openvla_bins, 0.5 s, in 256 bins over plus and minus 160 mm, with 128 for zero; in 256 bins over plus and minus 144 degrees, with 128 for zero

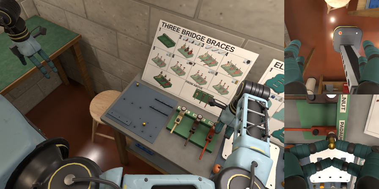R 306 126 682, -2 58 81, 52 -69 51, 6, tips 19 -11 108, 19 12 108, -19 6 107, -19 -6 108. L -404 -112 695, -2 59 81, 86 43 -29, 112, tips 19 66 131, 19 -66 131, -19 -66 131, -19 66 131. Base. Camera 1553, 2 -59 -81

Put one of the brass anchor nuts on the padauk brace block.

114 131 126 127 159 170 0 128 128 128 128 128 128 128 128 128 128 128 128 128 128 128 128 128 128 255 128 128 128 128 128 128 128 128 128 128 128 128 128 128 128
